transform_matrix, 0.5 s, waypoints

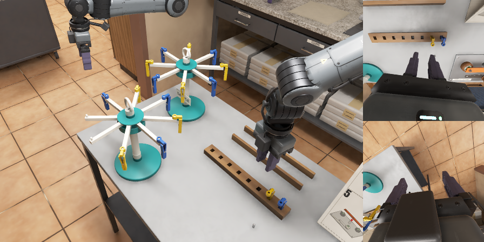R 608 -210 1024, 9 0 -100, 0 -100 0, 94. L 238 452 980, 0 -1 -100, -9 100 -1, 28. Base. Camera 643 820 1594, -28 -68 -68, -92 39 0
right matrix: 0.996 0.001 0.094 0.608 0.001 -1.000 -0.001 -0.210 0.094 0.001 -0.996 1.024; gripper: 0.094
left matrix: -0.996 -0.087 -0.003 0.238 -0.087 0.996 -0.007 0.452 0.004 -0.006 -1.000 0.980; gripper: 0.028
base: 0.000 0.000 0.000

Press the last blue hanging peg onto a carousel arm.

right matrix: 0.996 0.001 0.094 0.608 0.001 -1.000 -0.003 -0.210 0.094 0.003 -0.996 1.024
left matrix: -0.958 -0.286 0.008 0.216 -0.286 0.958 -0.010 0.528 -0.005 -0.012 -1.000 0.903
